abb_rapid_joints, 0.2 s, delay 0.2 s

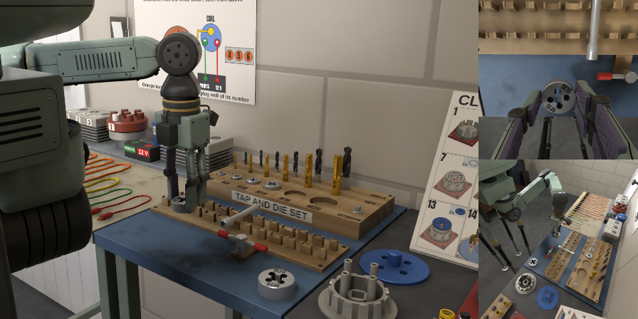R joints -82 107 68 130 63 95 -53, 548 67 92, 0 0 -100, 1 -100 0, 43. Torso joints 618. Base. Camera -40 -521 416, 75 59 -30, 62 -78 1
MoveAbsJ [-81.9,106.6,68.3,130.4,63.4,94.7,-53.3], vmax, fine, tool0;
g_MoveTo 43.5;
Set_torso [617.8];
Set_base [0.0,0.0,0.0];

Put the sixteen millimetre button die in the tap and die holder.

MoveAbsJ [-69.3,109.6,74.0,117.2,65.3,94.5,-52.1], vmax, fine, tool0;
g_MoveTo 32.7;
